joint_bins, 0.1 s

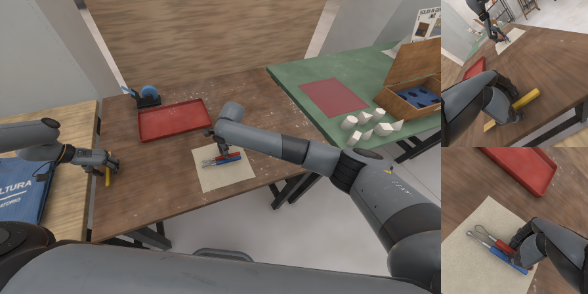R joints 55 25 -71 87 52 -77 50, 521 28 26, -43 -17 -89, 82 33 -46, 10, tips 16 32 124, 25 58 124, 6 58 124, -14 43 56. L joints 41 96 -81 88 154 -47 -104, 398 486 19, 0 0 -100, -41 91 0, 33, tips 17 -22 124, 26 -71 125, 6 -71 125, -13 -40 67. Torso joints 712. Base. Head 6 54. Camera 122 8 637, 58 6 -81, 10 -100 0

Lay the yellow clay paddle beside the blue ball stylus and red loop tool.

128 128 128 128 128 128 128 0 128 128 128 128 128 128 128 128 128 128 128 128 128 128 128 128 128 128 128 87 128 128 128 128 128 128 128 128 128 128 128 128 128 128 128 128 128 128
